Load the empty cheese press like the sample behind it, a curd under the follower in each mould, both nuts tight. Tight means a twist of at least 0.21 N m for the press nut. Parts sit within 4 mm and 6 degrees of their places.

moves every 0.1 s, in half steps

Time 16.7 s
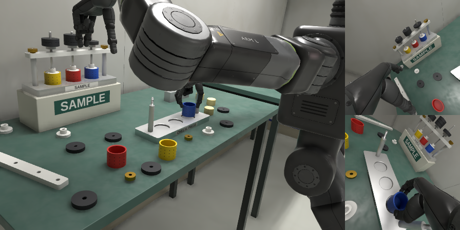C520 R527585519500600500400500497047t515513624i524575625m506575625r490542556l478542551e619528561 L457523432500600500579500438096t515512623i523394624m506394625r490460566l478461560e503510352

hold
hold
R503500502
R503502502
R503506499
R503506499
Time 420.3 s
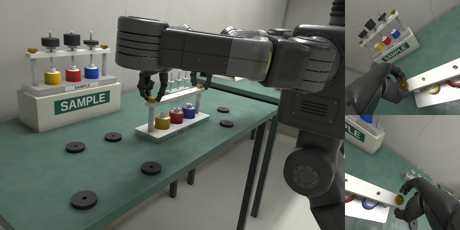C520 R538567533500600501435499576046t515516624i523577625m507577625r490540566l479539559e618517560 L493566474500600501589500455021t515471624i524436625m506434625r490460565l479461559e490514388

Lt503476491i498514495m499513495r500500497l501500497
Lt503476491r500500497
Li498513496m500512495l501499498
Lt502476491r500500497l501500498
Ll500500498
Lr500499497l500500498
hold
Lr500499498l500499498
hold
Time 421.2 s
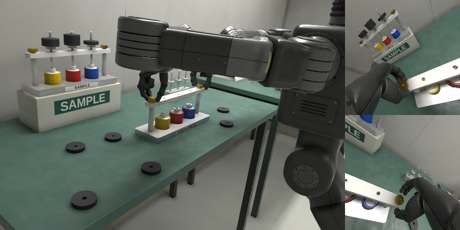C520 R538567533500600501435499576046t515516624i523577625m507577625r490540566l479539559e618517560 L493566474500600501589500455019t516470624i524437625m506435625r490459558l479460553e490514388

L501496498500502500500r500499498l500499498
L501496498500508500500
L501496498500512500500
L501496498500512500500
L501496498500512500500
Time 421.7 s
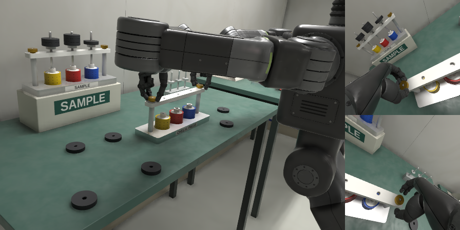C520 R538567533500600501435499576046t515516624i523577625m507577625r490540566l479539559e618517560 L492566474500600500585500448019t516470624i524437625m506435625r490458556l478459551e490514386

L501498498500512500500e502494489
L501498498500512500500t500483495i498510497m500508497r500499499l500499499
L501496498500512500500t499482494
L501496498500508500500t499479493i498512496m500509496
Lt499477492i498513496m500511496
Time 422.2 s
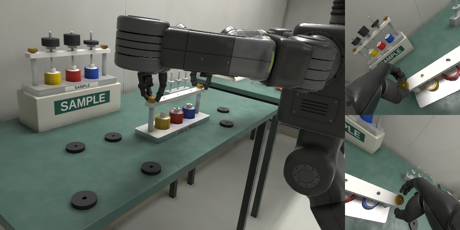C520 R538567533500600501435499576046t515516624i523577625m507577625r490540566l479539559e618517560 L492566474501600500580500441019t517470624i524437625m506436625r490457555l478458550e490513383

L503498499500502500500t499476491i498514495
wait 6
Lt498476491
hold
hold
hold
hold
hold
L501496498500506500500
L501496498502512501500
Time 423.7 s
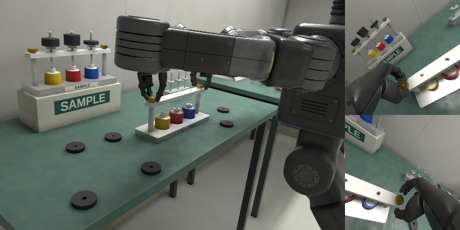C520 R538567533500600501435499576046t515516624i523577625m507577625r490540566l479539559e618517560 L492566474501600500579500438019t516470624i524437625m506436625r490457555l478458550e490513383

L501496498502516501500
L503496499500516500500t497476491
L502496501500514500500
L502496501500516500500
L502498501500516500500
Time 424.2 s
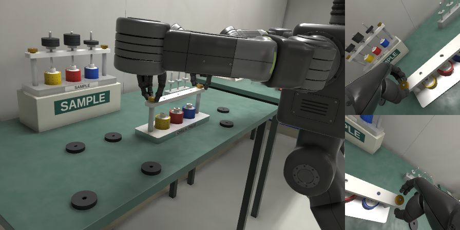C520 R538567532500600501435499576046t515516624i523577625m507577625r490540566l479539559e618517560 L492566474500600500570500428019t516470624i524437625m506436625r490457555l478458550e491514380

L502498501500514500500
L502498501500510500500
hold
hold
hold
Lt495476491
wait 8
L502498501500506500500
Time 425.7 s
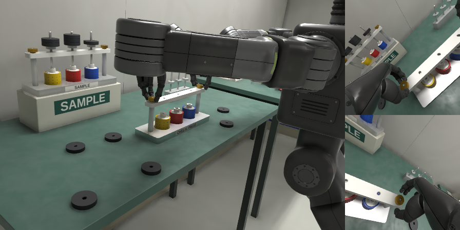C520 R538567532500600501435499576046t515516624i523577625m507578625r490540566l479539559e618517560 L492566474501600500566500425019t516471624i524437625m506437625r490457555l478458550e491514378

L502498501500510500500
L502498501502512501500
L502498501502512501500
L502498501500510500500t494475490m501509496
hold
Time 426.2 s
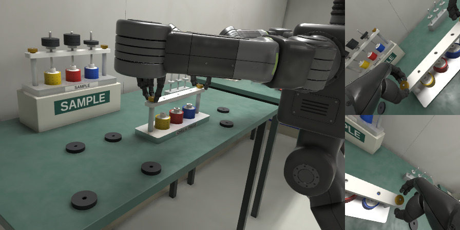C520 R538567532500600501435499576046t515516624i523577625m507577625r490540566l479539559e618517560 L492566474501600501560500420019t516471624i524437625m506437625r490457555l478458550e491514377

hold
hold
hold
L499498497
Lt498475491i498510497
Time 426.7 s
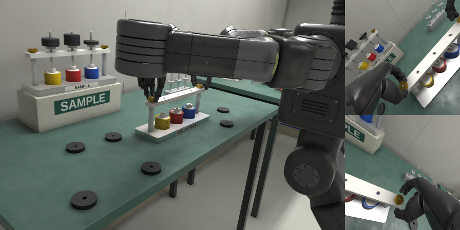C520 R539567533500600501435499576046t515516624i523577625m507577625r490540566l479539559e619517560 L493566475501600500559500419019t513471624i524440624m507435625r490457555l478458550e491514377

hold
hold
hold
Lt500475491
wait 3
L501498498500500500500
hold
hold
Lt501475491m499512495
L501498498
hold
hold
Lt502475491
Lt502480493i498508497m499510496
Lt500492498i499503499m500504499
Lt499500500i500499500m500499500
Lt500501500i500499500
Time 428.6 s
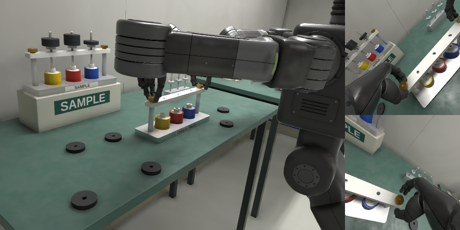C520 R538567533500600501435499576046t515516624i523577625m507577625r490540566l479539559e618517560 L493566475501600501559500419022t513472624i524438625m507434625r490457555l478458550e491514377

Lt500501500i500498500m500498500
Lt500502500i500498500m500498500
L503498499t500505500i500494500m500495500r500500501l500500501
Lt501511500i500486500m500490500r500501504l500502503
Lt501509500r500503505l501503504
Lm499495500r500502506l501501504
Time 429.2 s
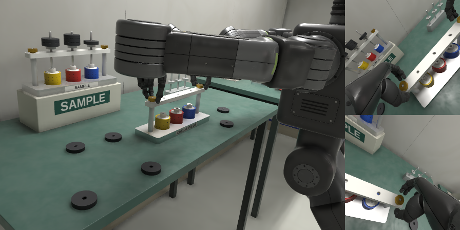C520 R538567533500600501435499576046t515516624i523577625m507577625r490540566l479539559e618517560 L493566475501600501559500419042t514482624i524425625m507424625r490459559l478460553e491514377

Lt501502500r500501503l500500502
Lr500500502l500500502
Lr500500502
Ll500500502
Lr500500502
Lr500500502l500500502
Lr500500502l501501503
L501496498t500502500i499497500m500497500l501501502
